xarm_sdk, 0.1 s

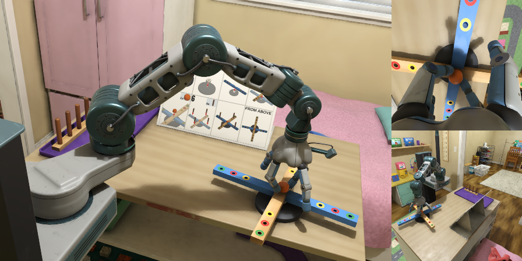R 407 -486 82, 1 0 -100, -71 70 -1, 27, tips 0 -23 158, 97 0 156, 0 23 157, -97 0 156. Base. Camera -529 -485 773, 82 24 -51, 32 -95 7
arm.set_servo_cartesian([407.1, -486.3, 82.0, -179.6, 0.1, -134.7])
arm.set_gripper_position(141)
arm.move_thumb(0.0, -23.0, 157.6)
arm.move_index(96.8, 0.0, 156.0)
arm.move_middle(0.0, 22.6, 157.0)
arm.move_ring(-97.3, 0.0, 155.7)
base.move(0.0, 0.0, 0.0)

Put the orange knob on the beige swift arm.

arm.set_servo_cartesian([407.1, -486.4, 84.9, -179.6, 0.1, -134.7])
arm.set_gripper_position(66)
arm.move_thumb(0.0, -21.5, 156.6)
arm.move_index(97.7, 0.0, 156.0)
arm.move_middle(0.0, 20.1, 156.0)
arm.move_ring(-97.2, 0.0, 155.8)
